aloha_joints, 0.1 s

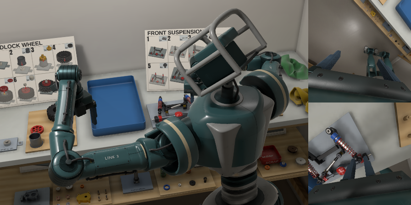R joints 71 56 -77 110 -101 91 -82, 427 -246 67, 0 0 -100, -71 -71 0, 24. L joints 128 78 -96 113 111 -115 39, 339 372 308, 0 0 -100, 0 -100 0, 110. Torso joints 405. Base. Camera -733 849 1213, 65 -49 -58, -61 -79 -3
[2.234, 1.353, -1.674, 1.964, 1.934, -2.010, 0.687, 1.00, 1.244, 0.973, -1.346, 1.927, -1.762, 1.591, -1.423, 0.22, 0.405, 0.000, 0.000, 0.000]

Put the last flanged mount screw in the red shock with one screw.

[2.234, 1.354, -1.674, 1.964, 1.934, -2.010, 0.687, 1.00, 1.257, 0.977, -1.338, 1.935, -1.748, 1.607, -1.421, 0.22, 0.405, 0.000, 0.000, 0.000]
